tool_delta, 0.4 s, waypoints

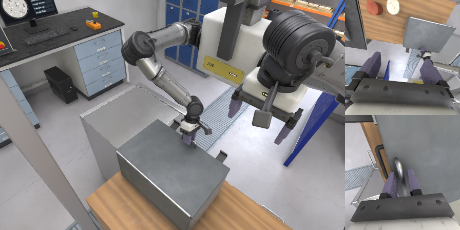R 115 769 615, -4 95 -31, -63 -26 -73, 27. L 192 307 299, 0 100 0, -75 0 66, 94. Base. Camera 1024, 3 70 71, 100 -5 0

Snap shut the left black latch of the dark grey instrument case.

R501496477500500500473 L500500500 B500500500
